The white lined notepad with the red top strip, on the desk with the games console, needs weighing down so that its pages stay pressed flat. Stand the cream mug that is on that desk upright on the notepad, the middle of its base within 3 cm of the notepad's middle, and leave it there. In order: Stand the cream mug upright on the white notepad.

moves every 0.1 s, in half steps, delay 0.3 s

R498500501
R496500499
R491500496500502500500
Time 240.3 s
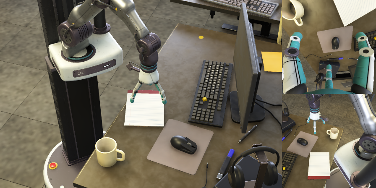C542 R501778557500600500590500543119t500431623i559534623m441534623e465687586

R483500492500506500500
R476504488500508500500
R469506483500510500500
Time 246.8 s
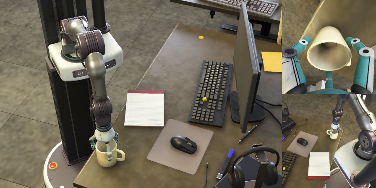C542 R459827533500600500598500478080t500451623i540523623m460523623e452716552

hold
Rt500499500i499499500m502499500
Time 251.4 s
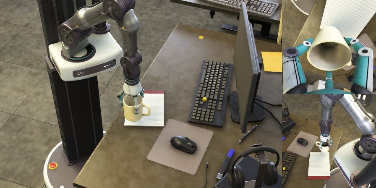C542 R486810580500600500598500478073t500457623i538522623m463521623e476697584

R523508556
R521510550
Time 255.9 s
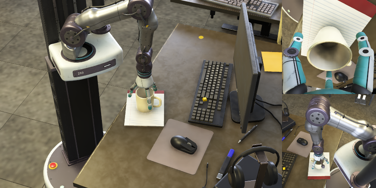C542 R497826606500600500598500478119t500433624i560535623m440534623e495711607

hold
R498498501
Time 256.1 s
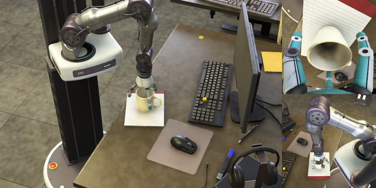C542 R497826606500600500598500478119t500431623i560535623m440534623e495711607

R498494501
R498488499
R498480499
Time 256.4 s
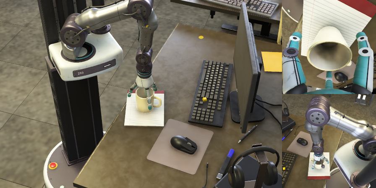C542 R498826606500600500598500478119t500431623i560535623m440534623e495711607

R498472499
R498462499
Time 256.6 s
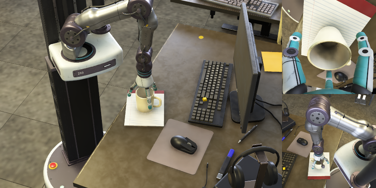C542 R497825607500600500598500478119t500431623i560535623m440534623e494711607

R499454498
R500450500
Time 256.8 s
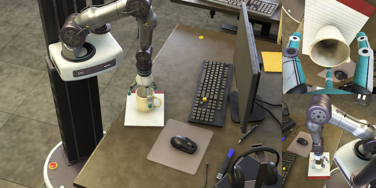C542 R497823606500600500598500478119t500431623i560535623m440534623e493709607

R499446502
R499442502
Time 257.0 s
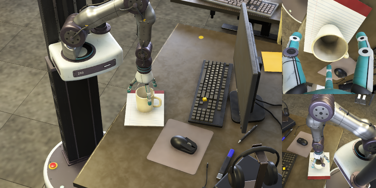C542 R497818606500600500598500478119t500431623i560535623m440534623e491705607

R498442501
R498444499
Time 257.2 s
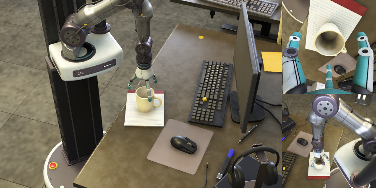C542 R497813606500600500598500478119t500431623i560535623m440534623e488700607

R497446497
R498448499
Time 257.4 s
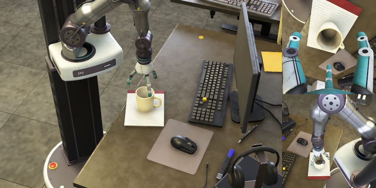C542 R498806607500600500598500478119t500431623i560535623m440534623e484695608

R499454498
R500460500
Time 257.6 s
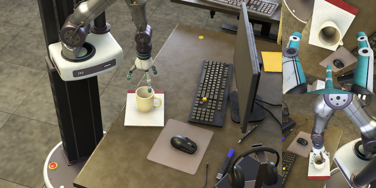C542 R497800607500600500598500478119t500431623i560535623m440534623e479690609

R500466500
R500476500
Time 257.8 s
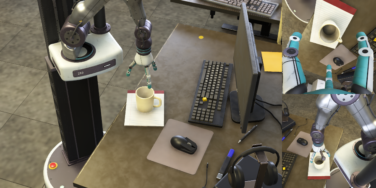C542 R497795607500600500598500478119t500431623i560535623m440534623e474686610

R499486498
R499494498
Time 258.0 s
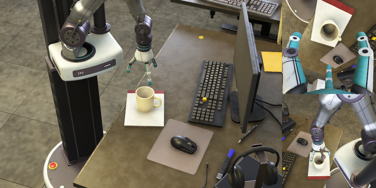C542 R497791607500600500598500478119t500431623i560535623m440534623e471684610

hold
hold
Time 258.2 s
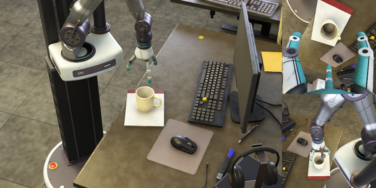C542 R497789607500600500598500478119t500431623i560535623m440534623e469682611

hold
hold
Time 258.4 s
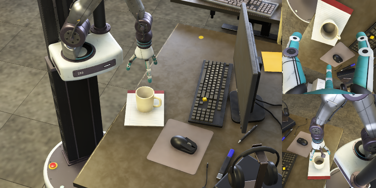C542 R498788607500600500598500478119t500431623i560535623m440534623e468682611

hold
R497500497
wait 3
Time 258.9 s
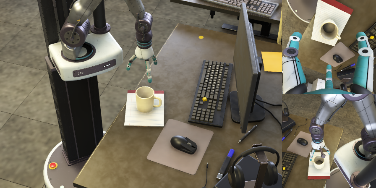C542 R498788607500600500598500478119t500431623i560535623m440534623e468682611

hold
hold
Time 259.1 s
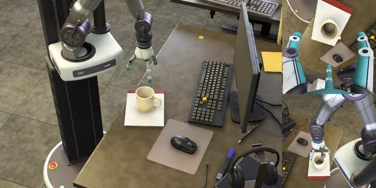C542 R498788606500600500598500478119t500431623i560535623m440534623e468682610

hold
hold
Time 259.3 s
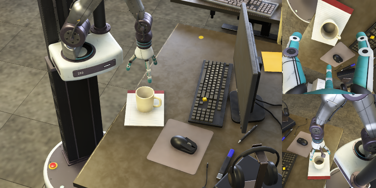C542 R498788606500600500598500478119t500431623i560535623m440534623e468682610

hold
hold
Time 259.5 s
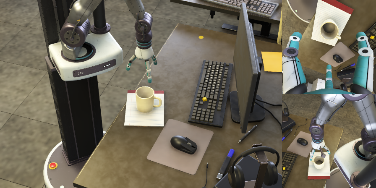C542 R498788606500600500598500478119t500431623i560535623m440534623e468682610

hold
hold
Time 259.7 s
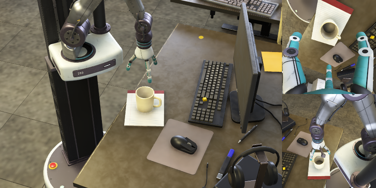C542 R498788606500600500598500478119t500431623i560535623m440534623e468682610

done
